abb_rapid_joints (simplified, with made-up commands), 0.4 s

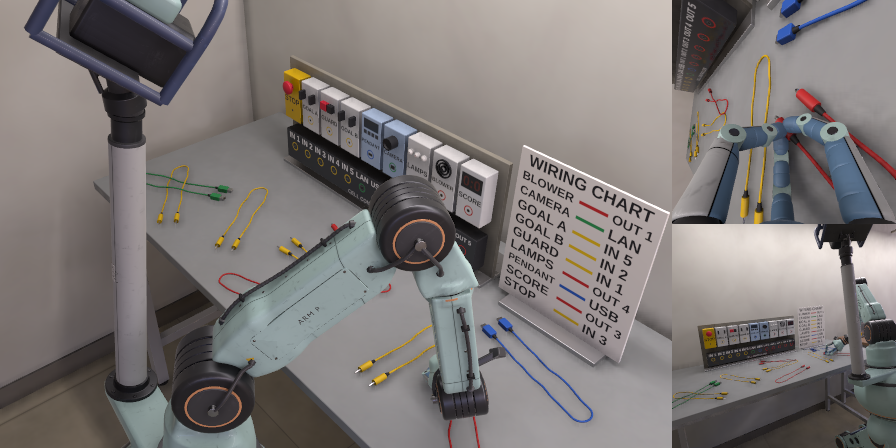R joints 27 35 126 96 58 12, 434 -17 18, 51 64 -58, -36 -45 -82, 2, tips 0 -5 140, 10 1 143, -11 2 143. Torso joints 230. Base. Camera -272 -687 1044, 45 67 -59, 83 -56 -1
MoveAbsJ [26.8,35.3,126.1,95.5,57.7,12.4], v10, fine, tool0;
g_MoveTo 1.5;
Set_thumb [0.0,-4.8,140.4];
Set_index [10.3,1.4,143.2];
Set_middle [-10.9,2.0,143.2];
Set_torso [230.0];
Set_base [0.0,0.0,0.0];

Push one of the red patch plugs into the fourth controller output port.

MoveAbsJ [26.9,33.3,126.6,94.4,57.6,14.2], v40, fine, tool0;
g_MoveTo 0.5;
Set_thumb [0.0,-0.9,137.5];
Set_index [-9.7,-3.6,130.3];
Set_middle [10.2,-4.0,130.3];
Set_base [0.0,0.2,0.0];
